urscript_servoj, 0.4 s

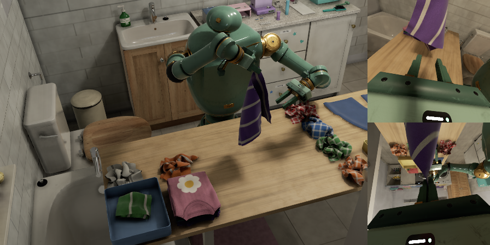R joints 122 18 -62 58 164 -117 172, 542 -26 468, -9 72 -69, -97 -22 -10, 2. L joints 55 44 -23 114 127 -82 -8, 503 120 246, 17 -91 -39, -98 -18 0, 36. Torso joints 239. Base. Camera 1736 -584 1243, -77 16 -62, 26 96 -7
servoj([2.1334, 0.3099, -1.0879, 1.0057, 2.8543, -2.0367, 3.0102]) # right
rq_move(250) # right
servoj([0.9591, 0.7596, -0.4048, 1.9847, 2.2103, -1.4335, -0.1333]) # left
rq_move(171) # left
set_torso([0.239])
set_base([0.000, 0.000, 0.0000])

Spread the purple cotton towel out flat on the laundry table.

rq_move(248) # right
